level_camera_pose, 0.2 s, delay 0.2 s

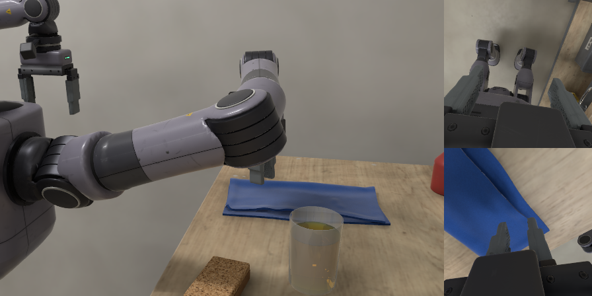R 79 341 854, 5 100 -3, -61 1 -79, 28. L -371 239 995, 0 100 0, 98 0 -20, 94. Camera 426, 0 32 95, 100 0 0
R520585463505600497439501421028 L407560499500600500598500480094

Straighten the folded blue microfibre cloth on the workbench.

R506591466501600500422501437031
